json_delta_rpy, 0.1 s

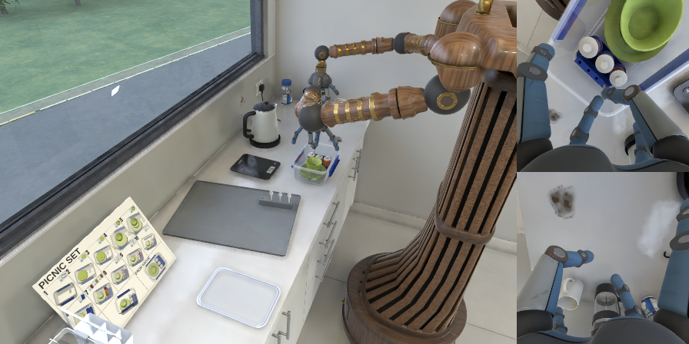R 695 -539 168, -1 2 -100, 85 -53 -2, 53, tips 0 -37 179, 146 0 158, 0 36 179, -146 0 157. L 597 -179 99, -9 -4 -100, 4 100 -4, 4, tips 0 12 178, 116 0 177, 0 -12 179, -116 0 177. Base. Camera 151 1445 1102, 35 -74 -57, -91 -42 -2

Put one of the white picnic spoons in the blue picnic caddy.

{"left": {"grip": 0.04}}
